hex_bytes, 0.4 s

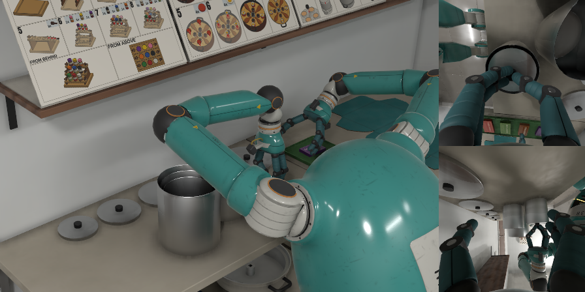R 245 989 1891, -60 57 -55, 68 0 -74, 119, tips 0 -69 146, 12 67 147, -12 67 147. L 150 982 1651, 5 100 -5, -68 7 73, 1, tips 0 9 142, 12 -6 144, -12 -12 146. Base. Camera 1110, 1 47 88, 100 -1 0

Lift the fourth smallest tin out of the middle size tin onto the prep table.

8008008008008008000FF8008008008008008008008008008017DF5FF800800800FF7800800800800800800800800800800800800
